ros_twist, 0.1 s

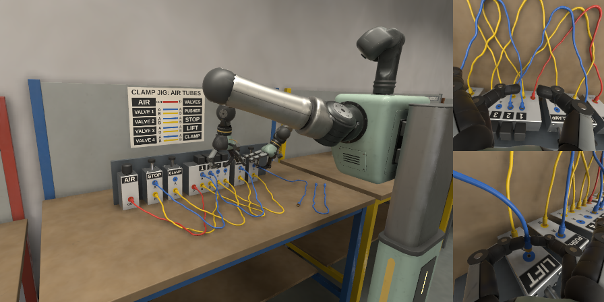R 617 29 97, 15 55 -82, -1 83 56, 6, tips 0 -14 127, 23 103 129, 0 10 130, -23 102 130. L 477 360 190, 8 0 -100, 0 100 0, 24, tips 0 22 129, 23 -103 129, 0 -20 131, -23 -102 130. Base. Camera -400 934 527, 80 -55 -25, -55 -83 4

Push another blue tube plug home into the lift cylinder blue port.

right_twist: {linear: {x: 0.035, y: 0.006, z: 0.001}, angular: {x: 0.00, y: 0.00, z: 0.00}}
right_gripper: {position: 0.000}
right_thumb: {thumb_x: 0.000, thumb_y: 0.000, thumb_z: 0.000}
right_index: {index_x: 0.000, index_y: 0.000, index_z: 0.000}
right_middle: {middle_x: 0.000, middle_y: 0.000, middle_z: 0.000}
right_ring: {ring_x: 0.000, ring_y: 0.000, ring_z: 0.000}
left_twist: {linear: {x: 0.000, y: 0.000, z: 0.000}, angular: {x: 0.00, y: 0.00, z: 0.00}}
left_gripper: {position: 0.024}
left_thumb: {thumb_x: 0.000, thumb_y: 0.000, thumb_z: 0.000}
left_index: {index_x: 0.000, index_y: 0.000, index_z: 0.000}
left_middle: {middle_x: 0.000, middle_y: 0.000, middle_z: 0.000}
left_ring: {ring_x: 0.000, ring_y: 0.000, ring_z: 0.000}
cmd_vel: {linear: {x: 0.000, y: 0.000}, angular: {z: 0.00}}
